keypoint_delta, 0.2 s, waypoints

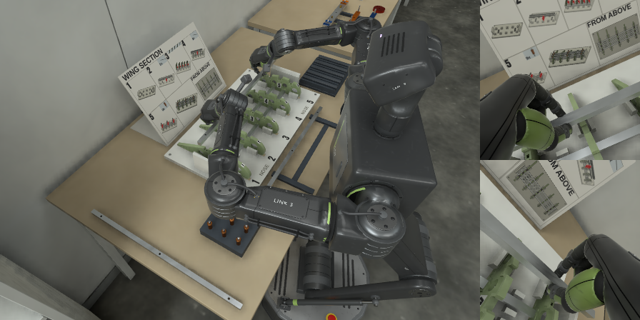R 89 764 1051, 17 95 27, -85 1 52, 1, tips 17 37 124, 17 60 125, 6 45 63, -10 43 56, -22 42 51. L -68 765 784, 15 95 27, 86 1 -51, 0, tips 16 -37 124, 16 -60 125, 7 -45 62, -10 -43 56, -22 -42 50. Base. Camera 884, 0 78 62, 100 0 0

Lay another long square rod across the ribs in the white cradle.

R499519493497501503505501498t503519493i502480492m500500500r500499500l501500500 L499520493497500503504501498t501479491i503521491m500500500r500500500l500500500 B500500500
